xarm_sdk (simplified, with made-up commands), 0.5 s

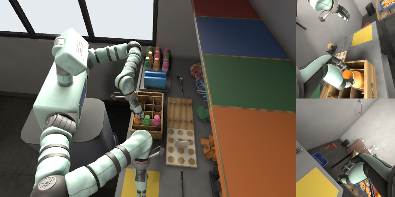R 441 -444 941, -2 -13 -99, -14 -98 13, 11, tips 13 27 105, 18 51 105, 3 52 105. L 426 -90 908, 2 1 -100, -60 80 0, 21, tips 13 -22 104, 17 -55 105, 3 -56 105. Base. Camera 449 -569 1645, 5 63 -77, 100 -6 1
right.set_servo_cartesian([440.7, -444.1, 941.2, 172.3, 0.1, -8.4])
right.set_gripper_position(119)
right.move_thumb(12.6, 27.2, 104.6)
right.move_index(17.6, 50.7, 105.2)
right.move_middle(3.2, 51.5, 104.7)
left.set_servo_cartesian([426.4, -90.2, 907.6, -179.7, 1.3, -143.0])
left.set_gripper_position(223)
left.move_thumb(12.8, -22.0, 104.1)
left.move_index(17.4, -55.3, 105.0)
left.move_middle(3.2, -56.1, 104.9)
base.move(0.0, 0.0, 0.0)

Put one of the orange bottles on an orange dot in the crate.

right.set_servo_cartesian([440.7, -444.2, 941.1, 172.2, 0.1, -8.4])
right.set_gripper_position(112)
right.move_thumb(12.4, 27.3, 104.6)
right.move_index(17.3, 51.1, 104.6)
left.set_servo_cartesian([426.4, -90.1, 905.9, -179.7, 1.3, -143.0])
left.set_gripper_position(329)
left.move_thumb(12.8, -14.2, 104.3)
left.move_index(17.7, -63.3, 105.1)
left.move_middle(2.9, -63.2, 105.1)
